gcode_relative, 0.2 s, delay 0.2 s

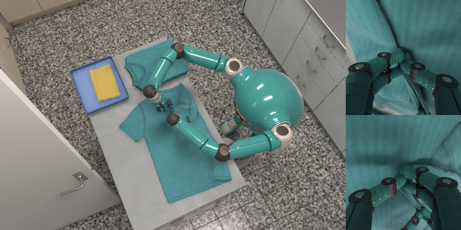R 507 -253 45, -33 18 -93, -94 0 33, 0, tips 0 -5 143, 12 6 145, -12 6 145. L 467 -128 41, -35 -15 -92, 93 -11 -34, 0, tips 0 4 142, 12 -6 145, -12 -6 144. Base. Camera 849 483 1794, -18 -36 -92, -88 48 -1

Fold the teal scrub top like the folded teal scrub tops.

T1 G91 G1 X4.7 Y-2.2 Z-3.5 A-0.1 B-0.2 C-0.2 S0.2
T2 G91 G1 X4.5 Y0.7 Z-7.8
